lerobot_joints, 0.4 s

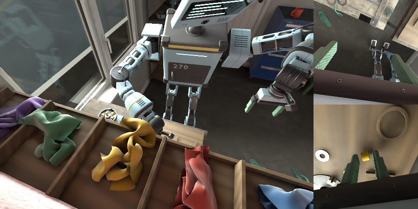R joints 106 24 -108 79 -90 70 -44, 548 -136 850, 0 0 -100, 99 17 0, 28. L joints -10 127 36 110 120 -80 38, 432 340 1122, 0 0 -100, 0 -100 0, 110. Torso joints 459. Base. Camera 940 -54 1685, -63 -12 -76, -18 98 -1
{"right_j1.pos": 105.6, "right_j2.pos": 23.6, "right_j3.pos": -107.7, "right_j4.pos": 78.8, "right_j5.pos": -90.3, "right_j6.pos": 69.8, "right_j7.pos": -43.6, "right_grip.pos": 25, "left_j1.pos": -10.4, "left_j2.pos": 127.2, "left_j3.pos": 36.1, "left_j4.pos": 109.6, "left_j5.pos": 119.8, "left_j6.pos": -79.7, "left_j7.pos": 37.8, "left_grip.pos": 100, "t1.pos": 458.8, "forward.pos": 0.0, "left.pos": 0.0, "turn_left.pos": 0.0}

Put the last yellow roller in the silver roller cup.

{"right_j1.pos": 106.3, "right_j2.pos": 23.9, "right_j3.pos": -107.4, "right_j4.pos": 79.5, "right_j5.pos": -90.0, "right_j6.pos": 70.5, "right_j7.pos": -43.5, "right_grip.pos": 9, "left_j1.pos": -10.4, "left_j2.pos": 127.2, "left_j3.pos": 36.1, "left_j4.pos": 109.6, "left_j5.pos": 119.8, "left_j6.pos": -79.7, "left_j7.pos": 37.8, "left_grip.pos": 100, "t1.pos": 458.8, "forward.pos": 0.0, "left.pos": 0.1, "turn_left.pos": 0.0}
